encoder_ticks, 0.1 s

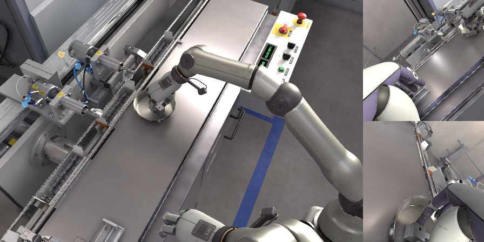R joints 14 47 45 13 54 -71, 683 -410 35, 19 -11 -98, 73 68 6, 3, tips 16 30 136, 24 67 138, 5 32 79, -11 28 70. L joints -41 12 102 -36 47 35, 461 52 226, 0 0 -100, -94 35 0, 106, tips 17 12 136, 28 -115 137, 6 -116 138, -18 -116 134. Camera 476 251 958, 10 -56 -82, -97 -24 4
2202,2579,2555,2197,2668,1238,3,16,30,136,24,67,138,5,32,79,-11,28,70,1585,2185,3213,1641,2581,2444,106,17,12,136,28,-115,137,6,-116,138,-18,-116,134

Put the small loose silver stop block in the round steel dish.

2201,2577,2552,2195,2672,1241,14,17,23,136,25,77,138,5,33,86,-11,28,77,1585,2185,3213,1641,2581,2444,106,17,12,136,28,-115,137,5,-116,138,-18,-116,134
